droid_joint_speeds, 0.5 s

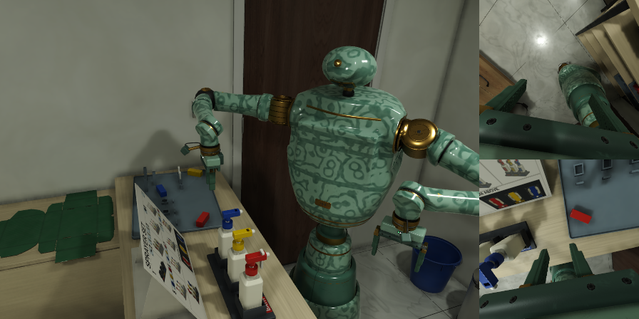R joints 104 78 -103 126 122 -104 118, 354 -346 1072, 1 1 -100, -62 -79 -1, 37. L joints 46 74 -61 143 103 -108 101, 269 282 991, 0 0 -100, 0 -100 0, 110. Torso joints 409. Base. Camera 1215 376 1694, -74 -52 -42, -58 82 1

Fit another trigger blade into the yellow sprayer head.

[-0.16, 0.70, 0.00, -0.04, -0.20, 0.10, -0.76, 0.66, 0.00, 0.00, 0.00, 0.00, 0.00, 0.00, 0.00, 0.00, 0.000, 0.000, 0.000, 0.000]
